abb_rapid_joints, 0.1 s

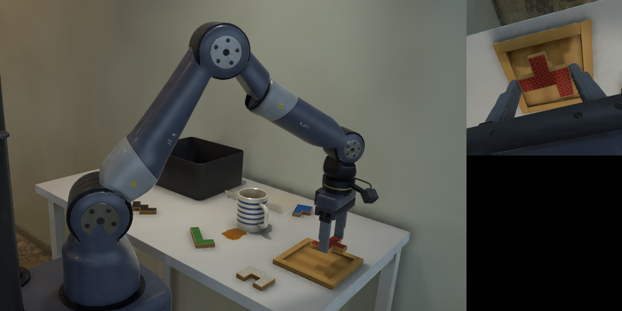R joints 33 41 77 0 61 53, 479 -270 68, 0 0 -100, -100 -7 0, 71. Torso joints 531. Base. Camera -377 -680 534, 74 61 -29, 65 -76 5
MoveAbsJ [32.7,41.3,77.4,-0.4,61.3,53.4], vmax, fine, tool0;
g_MoveTo 70.6;
Set_torso [530.8];
Set_base [0.0,0.0,0.0];

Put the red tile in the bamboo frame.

MoveAbsJ [32.9,41.2,77.6,-0.4,61.4,56.6], vmax, fine, tool0;
g_MoveTo 67.8;
Set_base [0.0,0.1,0.0];
